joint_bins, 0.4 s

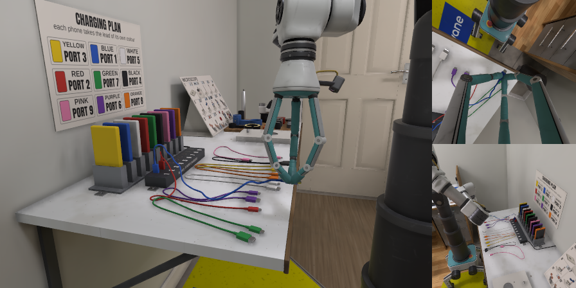R joints 43 27 -104 132 33 -84 18, 232 68 99, -1 17 -98, -1 98 17, 1, tips 0 -10 198, 3 4 199, -4 4 199. Torso joints 519. Base. Camera 214 562 286, 30 -92 -25, -95 -30 -2

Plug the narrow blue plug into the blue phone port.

133 103 128 100 150 106 129 35 128 128 128 128 128 128 128 128 128 128 128 128 128
